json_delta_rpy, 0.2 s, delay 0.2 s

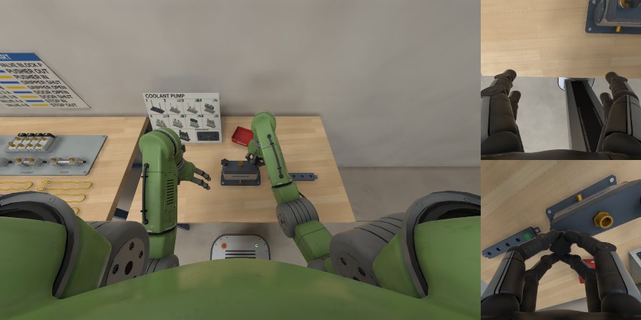R 475 -80 187, 0 0 -100, 40 91 0, 8, tips 20 -10 145, 18 14 147, -18 4 145, -18 -6 147. L 335 198 262, 0 0 -100, 0 -100 0, 126, tips 18 74 147, 18 -74 147, -18 -74 147, -18 74 147. Base. Head 0 60. Camera 103 -1 845, 50 0 -87, 0 -100 0

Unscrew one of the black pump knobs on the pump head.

{"right": {"position": {"x": 0.1, "y": 0.3, "z": -0.8}, "rotation": {"roll": -0.2, "pitch": -0.1, "yaw": 21.3}, "grip": 0.00, "middle": {"middle_x": 0.0, "middle_y": -1.0, "middle_z": -0.7}, "ring": {"ring_x": 0.0, "ring_y": 1.4, "ring_z": -0.4}}, "left": {"position": {"x": -0.1, "y": 0.3, "z": 0.0}}}
